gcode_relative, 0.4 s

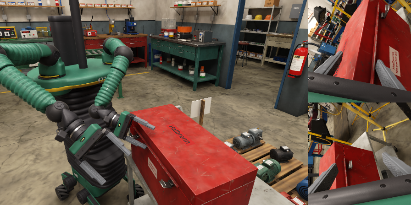R 697 -313 950, 79 21 -57, -29 -68 -67, 110. L 629 -84 917, 90 32 -29, -16 -38 -91, 82. Base. Camera 1118 -605 1395, -60 69 -41, 75 66 0

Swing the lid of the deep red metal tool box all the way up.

T1 G91 G1 X0.2 Y-0.3 Z-0.3
T2 G91 G1 X5.0 Y11.4 Z31.9 A0.7 B-0.6 C-0.2 S82.0
